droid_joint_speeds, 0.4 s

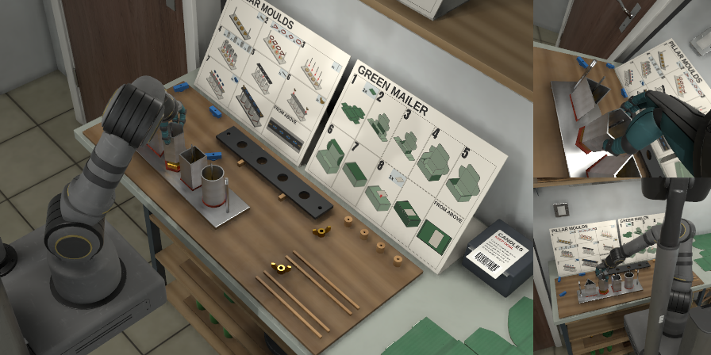R joints 35 27 71 125 -79 25 65, 429 220 124, 0 -2 -100, 88 48 -1, 46, tips 12 9 105, 20 68 105, 5 68 105. Torso joints 578. Base. Camera -308 -939 1349, 47 53 -71, 75 -66 1

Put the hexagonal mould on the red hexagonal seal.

[-0.13, 0.02, -0.14, 0.00, -0.16, -0.01, 0.19, 0.62, 0.000, 0.000, 0.000, 0.000, 0.000, 0.000, 0.000, 0.000, 0.000, 0.000, 0.000, 0.000, 0.000]
